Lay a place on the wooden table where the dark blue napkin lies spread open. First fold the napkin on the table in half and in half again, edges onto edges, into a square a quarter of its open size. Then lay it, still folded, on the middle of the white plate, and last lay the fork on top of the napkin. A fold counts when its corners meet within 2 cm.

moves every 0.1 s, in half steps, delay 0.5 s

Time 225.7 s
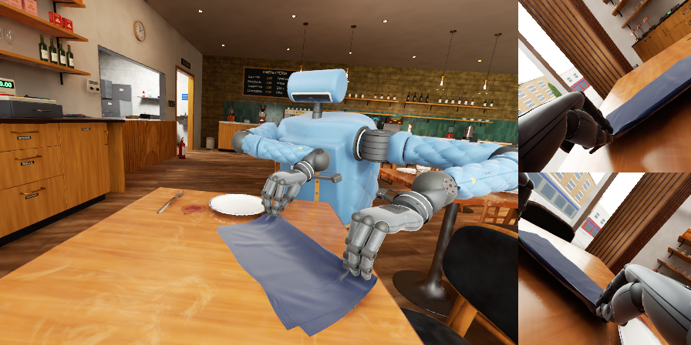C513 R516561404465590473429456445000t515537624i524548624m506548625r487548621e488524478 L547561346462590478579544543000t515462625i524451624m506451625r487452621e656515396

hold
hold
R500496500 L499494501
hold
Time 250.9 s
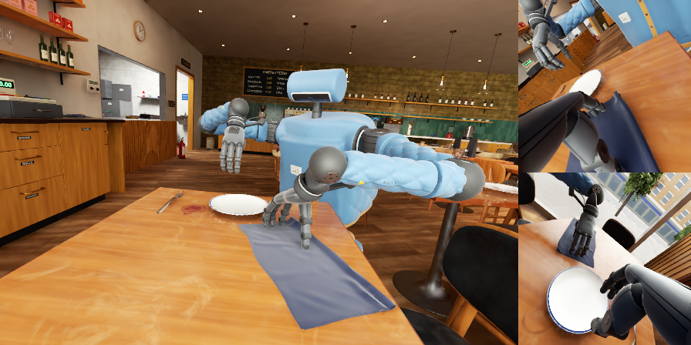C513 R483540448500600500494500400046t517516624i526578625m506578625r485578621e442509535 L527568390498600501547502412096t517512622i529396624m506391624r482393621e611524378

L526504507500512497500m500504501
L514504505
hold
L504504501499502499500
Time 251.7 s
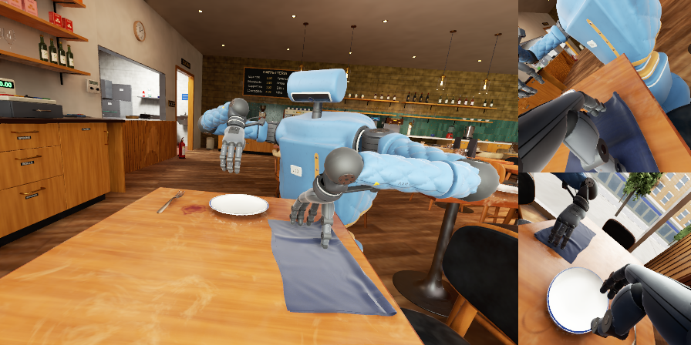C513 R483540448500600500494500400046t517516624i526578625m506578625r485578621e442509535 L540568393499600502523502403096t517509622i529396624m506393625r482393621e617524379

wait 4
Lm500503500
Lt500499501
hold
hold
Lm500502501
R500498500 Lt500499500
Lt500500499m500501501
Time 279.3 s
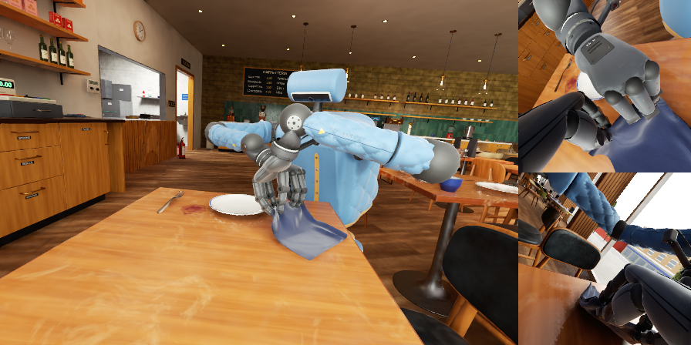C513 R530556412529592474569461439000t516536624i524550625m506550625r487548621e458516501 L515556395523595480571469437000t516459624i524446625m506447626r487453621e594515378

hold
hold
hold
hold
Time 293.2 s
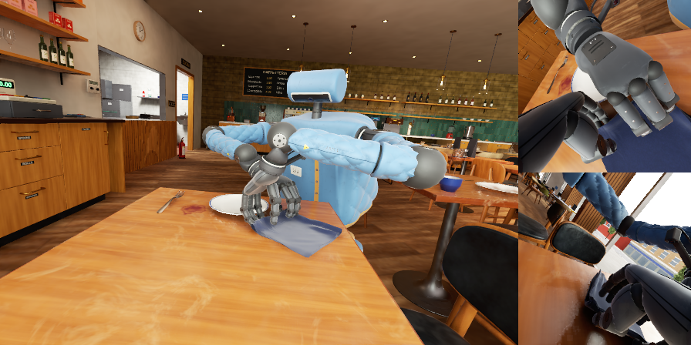C513 R526564417527593476570464438034t517521624i526572625m506571625r485575622e454521506 L510564399523595479571469437033t517478624i526430625m506428625r485429622e589519379

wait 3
R499490504500500503500t499500500 L499490504501500501500
R498478506502500504500 L498478506503500503500
R496460507505500507500 L498458506503500505500
R495444509508500509500 L499442504506500508500
R492448506509500511500t501500500e507452493 L519440488508494509500
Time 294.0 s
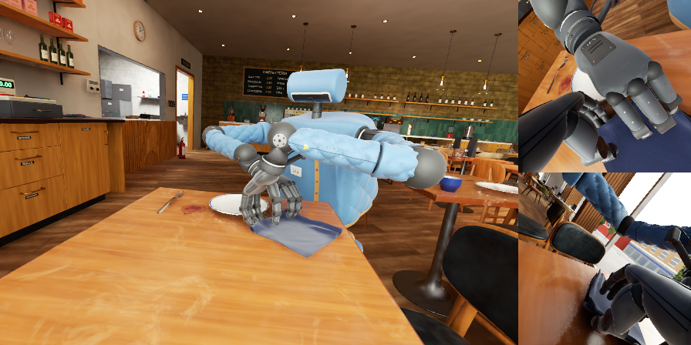C513 R526564416527593476570464438040t517518624i526575625m506575624r485576621e454521506 L510564399523595480571469437040t517482624i526425625m506425625r485425621e589519379

R490466502509500511500 L543450463505484510500
R493482496507500507500 L561462447503478508500
R493494493506500505500 L570472439503476505500
R491502492505500507500 L574474440503474505500e587492502
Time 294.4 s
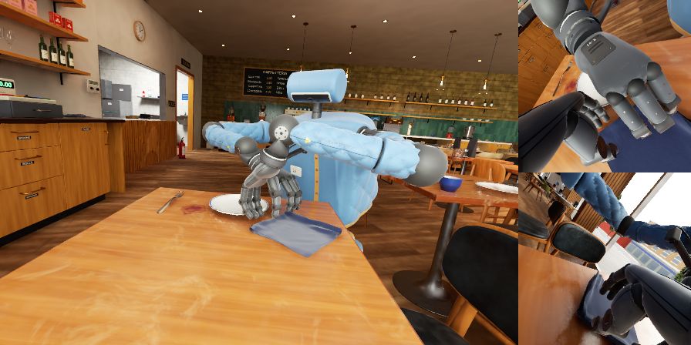C513 R524557417523595479571469437040t516518624i526575625m506575624r485576621e454513506 L509556400519597483572474436040t517482624i526425625m506425625r485425621e589517379

R490504491505500507500 L575470446502474507500
R490506491506500508500 L571464456502472507500
R491508492506500508500 L565462466502468507500
R492508491506500508500 L559460472503466508500
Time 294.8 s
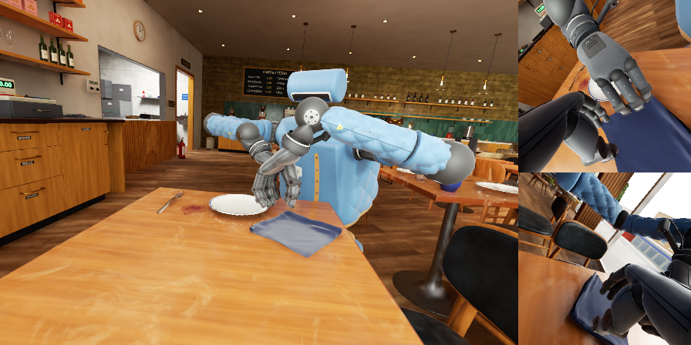C513 R522553417517597485573477435041t517518624i526575625m506575624r485576621e455508504 L519548391515598488581481445040t517482624i526425625m506425625r485425621e601515377

R490510491508500509500 L558458477503468508500
R490510491508500509500 L560458478503468508500
R491510489506502508500 L561458479502466510500
R491510489506502508500 L561458479503466508500
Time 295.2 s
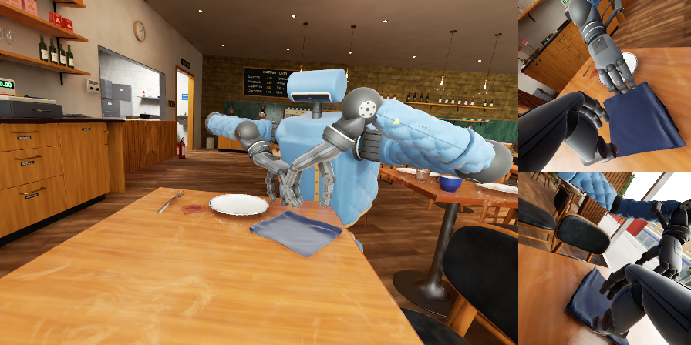C513 R520555414511599490574485435041t517518624i526575625m506575624r485576621e458507501 L536541379511599493593487466040t517482624i526425625m506425625r485425621e625513380

R488510489506500508500 L560458478503468508500
R491510492506500505500 L547466483502474507500
R494506495504500504500 L533474489502482504500
R497502497502500504500 L518486495501490501500
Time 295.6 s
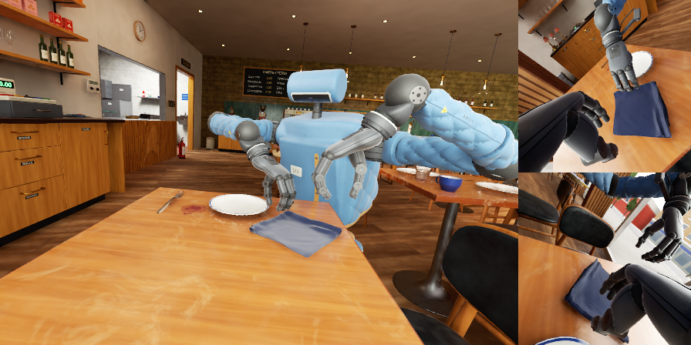C513 R517557412506600495575492434041t517518624i526575625m506575624r485576621e461506498 L548534374506600497599494487040t517482624i526425625m506425625r485425621e636512384

L506492500500496500500
L500496503
hold
hold
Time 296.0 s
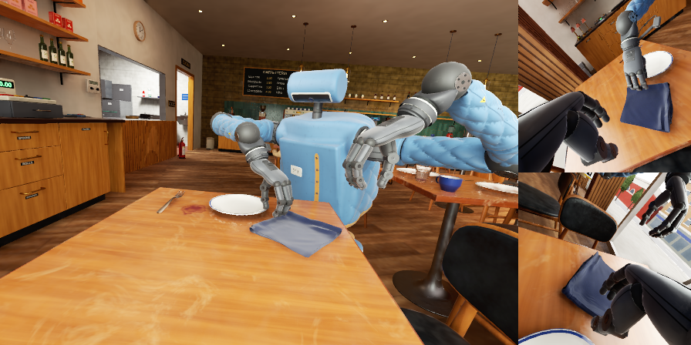C513 R515560410501600500575499433041t517518624i526575625m506575624r485576621e464507494 L559526369500600500600500509040t517482624i526425625m506425625r485425621e648511390

L498502506500504500500
L494510510499510501500
L486520519500520503500
L480530525502528504500
L475538528500532506500
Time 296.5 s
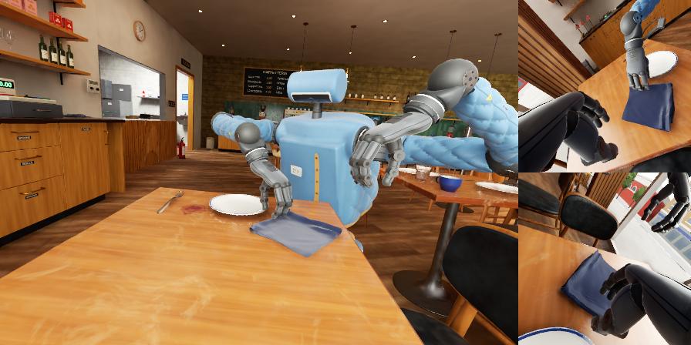C513 R515560409499600500575501433041t517518624i526575625m506575624r485576621e465507493 L560525369500600500599500512040t517482624i526425625m506425625r485425621e650511392

L475540528500534506500
L475540531500534506500
L475540531502534504500
L476538530502534504500
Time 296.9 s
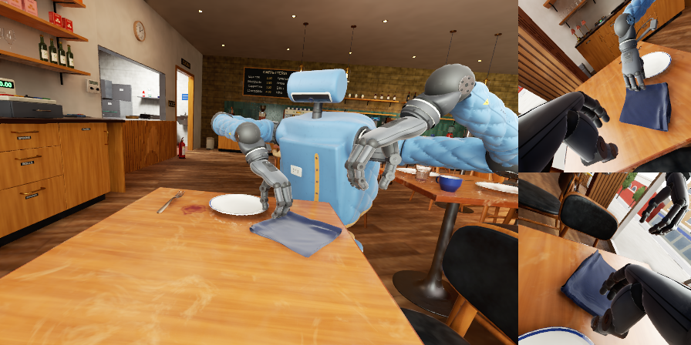C513 R515560409499600500575501433041t517518624i526575625m506575624r485576621e465507493 L559528371499600500600501504040t517482624i526425625m506425625r485425621e650511391

L475538528502534507500
L475538528502534507500
L476538527502534504500e468508482
L477538525502530504500
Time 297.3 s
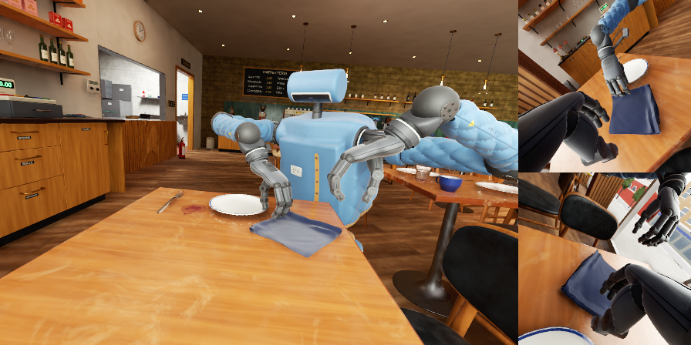C513 R515560409499600500575501433041t517518624i526575625m506575624r485576621e465507493 L553537377495600502598505479040t517482624i526425625m506425625r485425621e648513390

L480538522500524506500
L484544521500516503500
L487546518
L490540515
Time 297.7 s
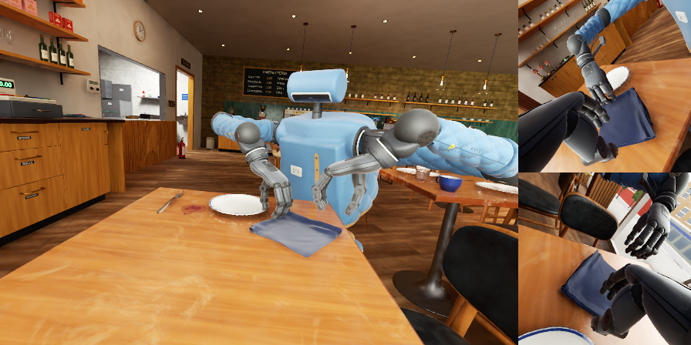C513 R515560409499600500575501433041t517518624i526575625m506575624r485576621e465507493 L547547383492600505588509454040t517482624i526425625m506425625r485425621e643515387

L494528510
L498514506
hold
hold
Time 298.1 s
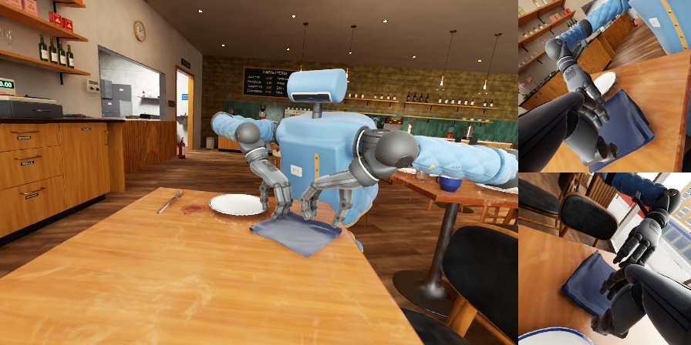C513 R515560409499600500575501433041t517518624i526575625m506575624r485576621e465506493 L543556387490599508578512439040t517482624i526425625m506425625r485425621e638517385

hold
L502500504
L500504506
L499506504
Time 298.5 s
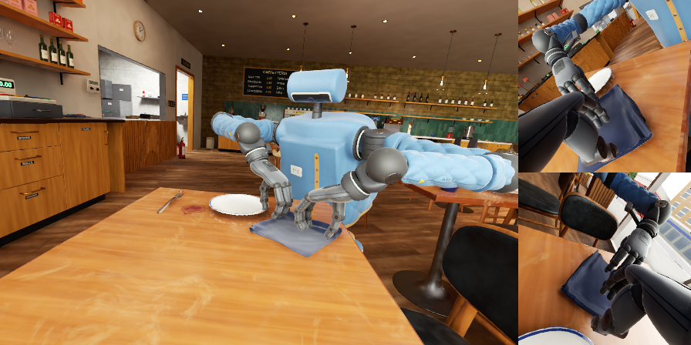C513 R515560409499600500575501433041t517518624i526575625m506575624r485576621e465506493 L541563389490599508578512438040t517482624i526425625m506425625r485425621e637519384

L499506504
L500506503
L500502503
L500500503
L500500503
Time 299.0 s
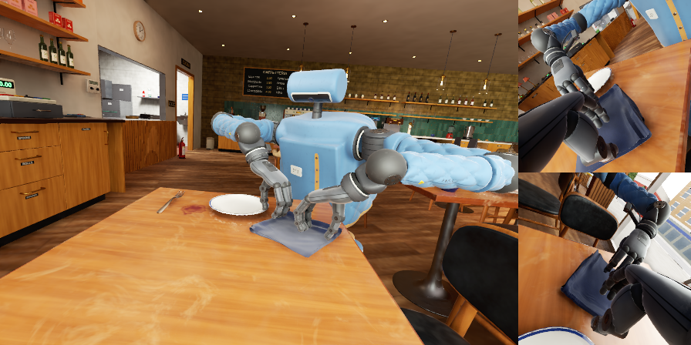C513 R515560409499600500575501433041t517518624i526575625m506575624r485576621e465506493 L541564389490599507578512438040t517482624i526425625m506425625r485425621e637519384

hold
L500500503
hold
Lt499500500
